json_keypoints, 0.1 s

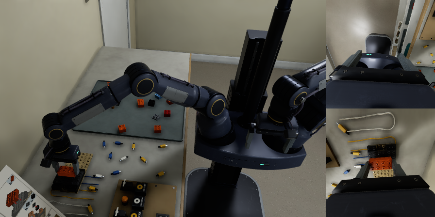R 364 -703 77, 0 0 -100, 2 -100 0, 63. L 309 -21 264, 0 0 -100, 0 -100 0, 110. Base. Camera 945 -304 906, -77 -7 -64, -12 99 4
{"right": {"points": [364.2, -702.2, 197.4, 363.3, -661.5, 77.3, 364.8, -744.0, 77.6]}, "left": {"points": [308.7, -21.0, 384.0, 308.6, -85.8, 263.9, 308.6, 44.2, 264.0]}, "base": [0.0, 0.0, 0.000]}

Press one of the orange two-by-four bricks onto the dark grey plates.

{"right": {"points": [376.9, -704.7, 189.0, 376.5, -669.3, 68.8, 377.8, -741.8, 69.3]}, "left": {"points": [308.5, -20.9, 383.9, 308.5, -85.9, 263.9, 308.5, 44.1, 264.0]}, "base": [-0.2, 0.0, 0.001]}
